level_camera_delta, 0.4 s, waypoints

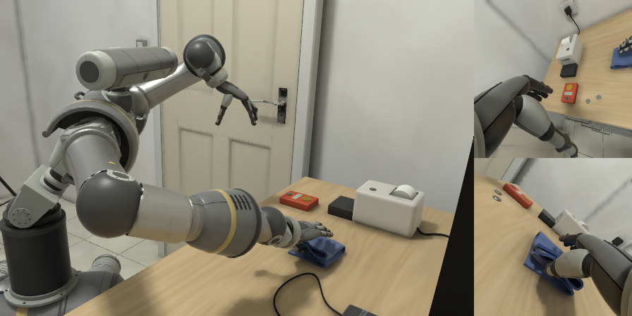R 165 480 810, 26 93 27, 63 -37 68, 55, tips 17 45 100, 21 110 92, 3 114 97, -13 111 92, -28 98 78. L 4 240 1079, 0 100 0, -99 0 -15, 81, tips 13 10 103, 18 -89 104, 3 -90 105, -11 -90 102, -24 -88 86. Camera 500, 1 30 95, 100 -3 0

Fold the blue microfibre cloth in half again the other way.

R503497503500500500497t501505497i500498502m500496502r500497502l501499501 L500500500
